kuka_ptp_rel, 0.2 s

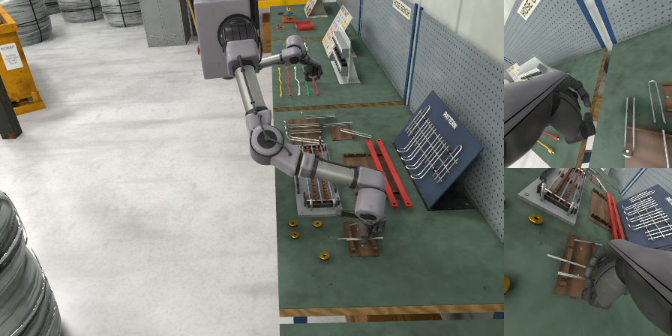R joints 1 49 67 86 -73 -91, 352 -559 46, -2 -7 -100, 45 89 -7, 0, tips 15 39 108, 21 52 109, 5 44 68, -12 42 60, -27 39 54. L joints -11 34 119 8 -77 46, 420 440 192, 0 0 -100, -86 -50 0, 2, tips 15 -34 108, 22 -59 109, 5 -43 74, -11 -40 66, -27 -38 60. Torso joints 637. Base. Camera -40 -1533 955, 6 85 -52, 99 -11 -7

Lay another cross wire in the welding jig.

R: PTP_REL {A1 -6.33, A2 4.57, A3 10.43, A4 3.61, A5 3.27, A6 7.03}
L: PTP_REL {A1 -0.07, A2 0.26, A3 0.01, A4 0.14, A5 0.06, A6 0.14}
L: GRIP(1.8)
